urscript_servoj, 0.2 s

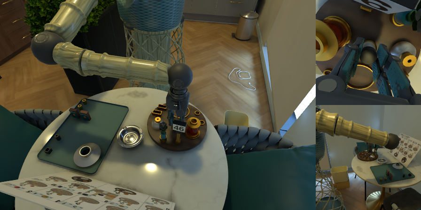R joints 68 34 95 101 71 86 96, 706 -60 825, 0 0 -100, -48 -88 0, 28. Torso joints 716. Camera 1170 -229 1431, -68 13 -72, 22 98 -3
servoj([1.1927, 0.6021, 1.6517, 1.7712, 1.2425, 1.5031, 1.6696])
rq_move(191)
set_torso([0.716])

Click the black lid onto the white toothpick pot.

servoj([1.1835, 0.5992, 1.6464, 1.7628, 1.2380, 1.4928, 1.6653])
rq_move(213)
